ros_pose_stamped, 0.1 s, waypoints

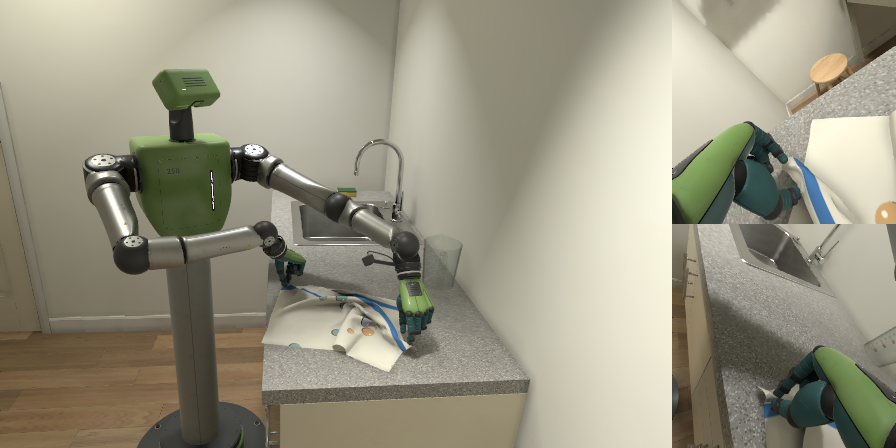R 347 215 23, 0 1 -100, -34 94 1, 0, tips 16 38 125, 19 51 126, 6 45 63, -10 43 56, -22 42 51. L 765 342 45, 0 1 -100, -94 34 0, 19, tips 15 -23 124, 15 -71 125, 6 -44 72, -10 -41 62, -22 -39 56. Camera 1493 -336 701, -79 50 -36, 52 86 4
right_pose: {position: {x: 0.3473, y: 0.2150, z: 0.0230}, orientation: {x: -0.175, y: 0.985, z: 0.005, w: 0.001}}
right_gripper: {position: 0.0000}
right_thumb: {thumb_x: 0.0163, thumb_y: 0.0381, thumb_z: 0.1249}
right_index: {index_x: 0.0193, index_y: 0.0514, index_z: 0.1258}
right_middle: {middle_x: 0.0064, middle_y: 0.0448, middle_z: 0.0629}
right_ring: {ring_x: -0.0100, ring_y: 0.0432, ring_z: 0.0558}
right_little: {little_x: -0.0220, little_y: 0.0421, little_z: 0.0507}
left_pose: {position: {x: 0.7649, y: 0.3417, z: 0.0454}, orientation: {x: -0.576, y: 0.818, z: 0.003, w: 0.003}}
left_gripper: {position: 0.0193}
left_thumb: {thumb_x: 0.0150, thumb_y: -0.0233, thumb_z: 0.1242}
left_index: {index_x: 0.0151, index_y: -0.0706, index_z: 0.1250}
left_middle: {middle_x: 0.0065, middle_y: -0.0445, middle_z: 0.0717}
left_ring: {ring_x: -0.0098, ring_y: -0.0409, ring_z: 0.0625}
left_little: {little_x: -0.0216, little_y: -0.0392, little_z: 0.0563}

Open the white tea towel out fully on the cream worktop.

right_thumb: {thumb_x: 0.0168, thumb_y: 0.0529, thumb_z: 0.1196}
right_index: {index_x: 0.0195, index_y: 0.0372, index_z: 0.1198}
right_middle: {middle_x: 0.0064, middle_y: 0.0446, middle_z: 0.0631}
right_ring: {ring_x: -0.0102, ring_y: 0.0429, ring_z: 0.0558}
right_little: {little_x: -0.0210, little_y: 0.0404, little_z: 0.0522}
left_pose: {position: {x: 0.7650, y: 0.3418, z: 0.0454}, orientation: {x: -0.576, y: 0.818, z: 0.003, w: 0.003}}
left_gripper: {position: 0.0210}
left_thumb: {thumb_x: 0.0150, thumb_y: -0.0217, thumb_z: 0.1241}
left_index: {index_x: 0.0148, index_y: -0.0719, index_z: 0.1250}
left_middle: {middle_x: 0.0064, middle_y: -0.0448, middle_z: 0.0719}
left_ring: {ring_x: -0.0098, ring_y: -0.0410, ring_z: 0.0642}
left_little: {little_x: -0.0215, little_y: -0.0392, little_z: 0.0573}
